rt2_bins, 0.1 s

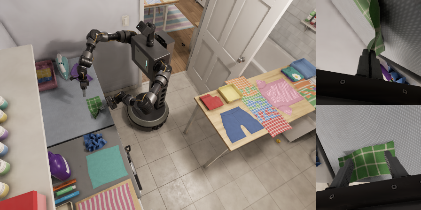R 693 -32 978, 27 27 -92, -24 -91 -34, 64. L 630 140 915, 90 -22 -38, -7 78 -62, 2. Base. Camera 839 1024 2238, -40 -40 -83, -80 59 9

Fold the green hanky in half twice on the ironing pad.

0 128 129 129 127 129 128 105 127 124 130 139 122 124 248 128 128 128
